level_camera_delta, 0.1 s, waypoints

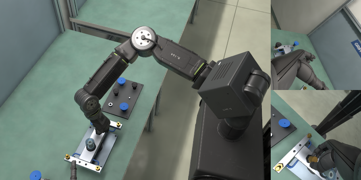R -146 1016 589, -38 92 14, 86 40 -32, 15, tips 12 26 104, 20 52 105, 5 55 105, -8 34 50, -18 33 45. L -214 807 311, -43 6 90, 81 -41 41, 81, tips 13 10 103, 18 -89 104, 3 -89 105, -11 -90 102, -24 -88 86. Base. Camera 1942, 1 79 61, 100 -1 0

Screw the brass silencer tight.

R500500499500601500486t503522491i499490496m500488495r500500499l500500499 L500500500499501500500 B501501500
